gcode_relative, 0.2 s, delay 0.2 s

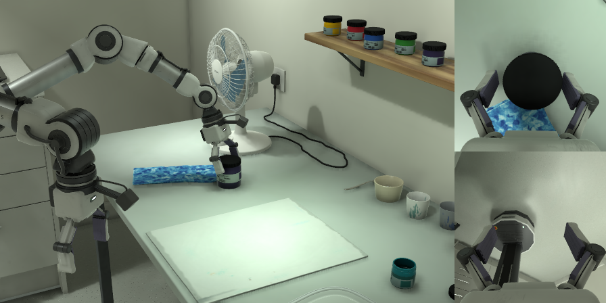R 680 -247 239, 0 0 -100, 0 -100 0, 96. L 643 581 57, 34 -5 -94, -16 -99 0, 90. Camera 1233 -1063 806, -32 87 -37, 94 33 -2

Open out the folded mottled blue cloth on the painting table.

T1 G91 G1 X-0.1 Y-0.1 Z0.0
T2 G91 G1 X0.4 Y0.1 Z0.0
